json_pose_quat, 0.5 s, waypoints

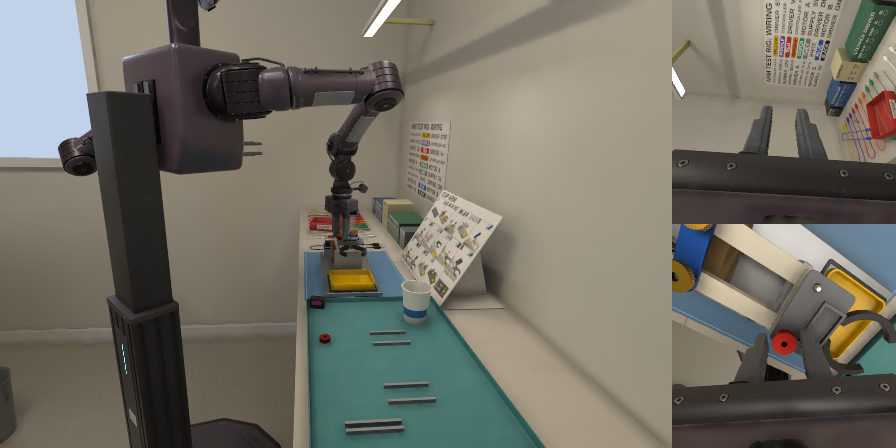R 446 -161 1009, -1 0 -100, -12 -99 0, 33. L 447 264 1258, 94 -35 1, 1 0 -100, 24. Base. Camera -413 -919 1349, 72 65 -26, 67 -74 2
{"right": {"position": [0.446, -0.161, 1.009], "rotation": [0.000, -0.998, 0.060, 0.004], "gripper": 0.033}, "left": {"position": [0.447, 0.264, 1.258], "rotation": [0.405, -0.403, 0.579, -0.582], "gripper": 0.024}, "base": [0.000, 0.000, 0.000]}

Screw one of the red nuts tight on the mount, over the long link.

{"right": {"rotation": [0.001, -0.906, -0.422, 0.004], "gripper": 0.026}}
